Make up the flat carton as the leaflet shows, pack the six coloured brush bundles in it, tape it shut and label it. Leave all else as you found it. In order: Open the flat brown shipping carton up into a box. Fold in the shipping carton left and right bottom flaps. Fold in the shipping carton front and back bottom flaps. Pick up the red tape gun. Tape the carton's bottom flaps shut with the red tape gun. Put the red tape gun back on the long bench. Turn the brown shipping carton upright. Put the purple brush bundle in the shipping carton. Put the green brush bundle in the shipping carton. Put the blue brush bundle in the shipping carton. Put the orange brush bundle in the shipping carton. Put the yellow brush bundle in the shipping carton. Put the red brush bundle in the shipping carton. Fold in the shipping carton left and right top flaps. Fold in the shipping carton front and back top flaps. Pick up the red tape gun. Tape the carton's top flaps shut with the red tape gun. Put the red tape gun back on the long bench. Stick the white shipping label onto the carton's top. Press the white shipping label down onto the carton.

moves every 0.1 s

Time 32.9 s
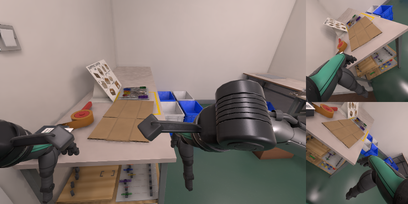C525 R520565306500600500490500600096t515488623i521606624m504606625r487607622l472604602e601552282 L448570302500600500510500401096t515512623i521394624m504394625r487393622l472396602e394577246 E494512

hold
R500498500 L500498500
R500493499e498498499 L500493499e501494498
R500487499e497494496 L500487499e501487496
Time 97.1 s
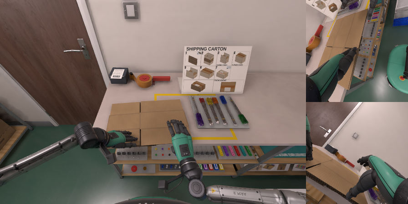C547 R521627319483565574486424563096t515488623i521606624m504607625r488607622l472604602e609579253 L464638307484597482435476428024t555396574i527356597m505356612r483355597l461379588e390576246 E500545

R491504488506489502500 L517498535500507500500m499491490
R490504488506489502500 L517498535500507500500m499494492
R490505488506489502500 L516499534500506500500
R491505488506489503500 L516500535501506500500
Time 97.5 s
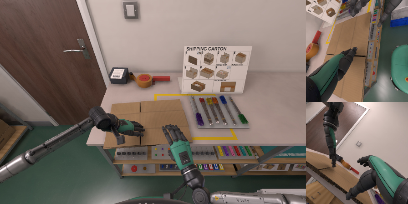C547 R517628314470557576479418553096t515488623i521606624m504607625r488607622l472604602e610579252 L470637321482597483428475435029t555396574i527356597m504348602r483355597l461379588e399582257 E500545

R491505488506489503500 L516500535501507500500m500499500
R492505489506490502500 L515500533501507500500
R492506492505493502500 L511504522
R493507495504496502500 L505508511501502500500
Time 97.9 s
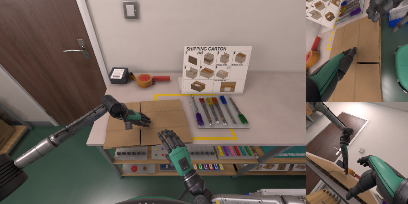C547 R513630310458550576476413543096t515488623i521606624m504607625r488607622l472604602e608580253 L476638334480597485423475441029t555396574i527356597m504346602r483355597l461379588e409583267 E500545

R494509496503499502500 L502512503
R494509497502500501500 L501512499
R495508498502500501500 L500510494m500500499
R496507499502500501500 L500509491m501502502
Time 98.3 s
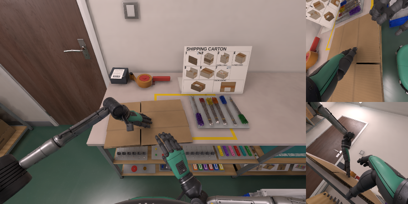C547 R510633309456546577477411540096t515488623i521606624m504607625r488607622l472604602e605583254 L477642335481597487422477441031t555396574i527356597m503344598r483355597l461379588e410585267 E500545

R497507500 L500507486498500501500
R497506501 L501505482m504503504
R497504500500500501500 L500503480
R498502500 L500503480i500503503m505505507
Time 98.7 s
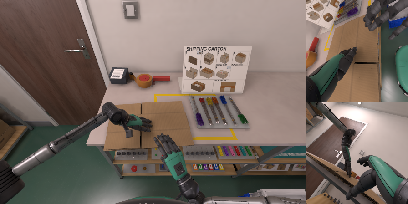C547 R509636308455544578478410539096t515488623i521606624m504607625r488607622l472604602e602585253 L477643329482598487422478441032t555396574i527356597m502341595r483355597l461379588e407585263 E500545

L500503486m505506508r500501502
Li500502502m505507509r500500501
L499503497i500499498m505508510
Lm505509510
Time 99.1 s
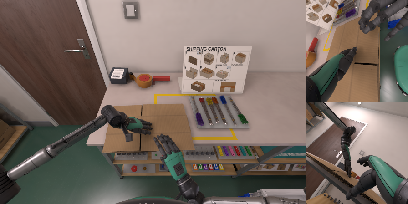C547 R509636309455544578478410539096t515488623i521606624m504607625r488607622l472604602e602585254 L478642326482598487422478441031t555396574i527357598m503342596r483355597l461379588e406585261 E500545

R500500501 Lm505509511
R499501507501501500500 Lm505510512
R497501513 Li500500501m504511512l500501500
R496502517500502500500 Li500500501
